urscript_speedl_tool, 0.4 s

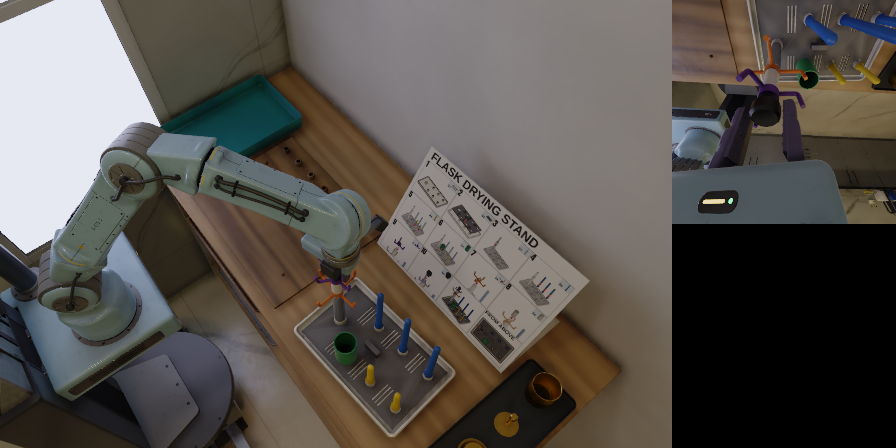R -30 882 448, 0 100 0, 80 0 -59, 39. Base. Camera 1145, -4 84 54, 100 5 0

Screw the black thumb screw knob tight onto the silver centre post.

speedl(in_tool([0.033, -0.015, 0.000, -0.01, 0.01, -2.08]), a=5)
rq_move(115)
set_base([0.000, 0.000, 0.000])
